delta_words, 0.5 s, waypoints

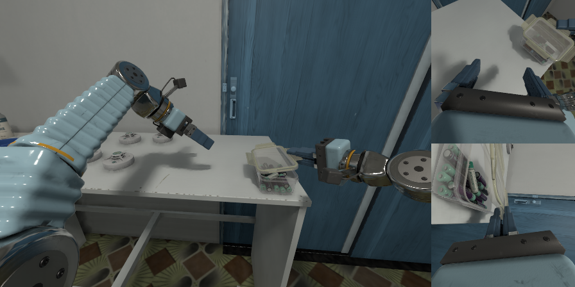R 218 194 410, -52 21 83, -26 -96 8, 9. L -48 159 449, 63 67 40, 54 0 -84, 94. Camera 1197, 0 37 93, 100 0 0

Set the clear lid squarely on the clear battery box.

R right 2 down 5 near 5 tipaway 1 close 8 L right 0
